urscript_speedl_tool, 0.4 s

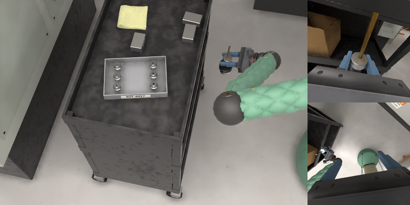R 577 1167 1258, 0 100 0, 85 0 53, 110. L 252 1551 1035, -92 28 27, 28 0 96, 40. Camera 2143, -4 88 47, 100 4 0

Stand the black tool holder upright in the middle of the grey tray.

speedl(in_tool([0.000, 0.000, 0.000, 0.00, 0.00, 0.00]), a=5) # right
rq_move(0) # right
speedl(in_tool([0.159, -0.036, -0.046, 0.00, 0.00, 0.00]), a=5) # left
rq_move(185) # left
